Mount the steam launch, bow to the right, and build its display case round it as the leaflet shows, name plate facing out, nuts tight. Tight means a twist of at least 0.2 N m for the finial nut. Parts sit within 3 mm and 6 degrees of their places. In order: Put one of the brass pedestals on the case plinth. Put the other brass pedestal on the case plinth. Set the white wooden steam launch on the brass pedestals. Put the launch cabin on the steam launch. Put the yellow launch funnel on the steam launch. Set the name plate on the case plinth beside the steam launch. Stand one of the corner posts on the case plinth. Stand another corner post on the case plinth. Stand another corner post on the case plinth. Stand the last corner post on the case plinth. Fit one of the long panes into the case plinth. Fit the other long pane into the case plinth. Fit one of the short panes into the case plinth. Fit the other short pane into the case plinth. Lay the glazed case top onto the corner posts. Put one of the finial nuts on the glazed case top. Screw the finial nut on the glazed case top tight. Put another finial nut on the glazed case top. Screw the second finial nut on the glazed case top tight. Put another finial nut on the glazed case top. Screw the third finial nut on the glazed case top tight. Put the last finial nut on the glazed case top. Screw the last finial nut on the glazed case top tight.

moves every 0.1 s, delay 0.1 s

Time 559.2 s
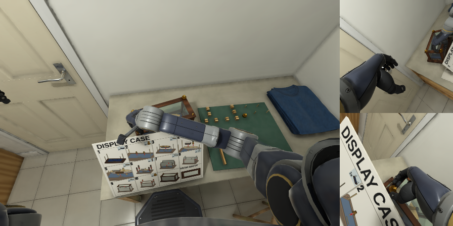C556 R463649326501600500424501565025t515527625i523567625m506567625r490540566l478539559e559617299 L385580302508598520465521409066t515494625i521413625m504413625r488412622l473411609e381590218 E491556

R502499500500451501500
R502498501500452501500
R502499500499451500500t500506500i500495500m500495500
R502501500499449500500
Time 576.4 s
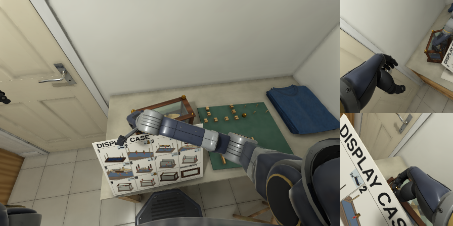C556 R463651327498600501435498576000t509538622i521547620m505559622r490543556l478542551e555621296 L384580303508598520465521409066t515494625i521413625m504413625r488412622l473411609e380590220 E491556

R501518503498521499500e486503496
hold
hold
R502512502t512525490i501503502m500488498
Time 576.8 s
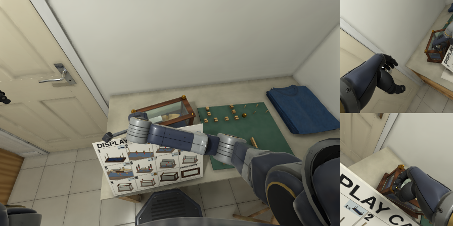C556 R463651328499600502467498594000t506539621i521543618m505558621r490543556l478542551e548621296 L385580303508598520465521409066t515494625i521413625m504413625r488412622l473411609e381590220 E491556

R502505502498499499500t509516495i501504502m500492499
R502500502499496500500t503505498i500501500m500497499
R502495502499493500500t499500499m500500499
R502495502t499499499i500502500m500502499
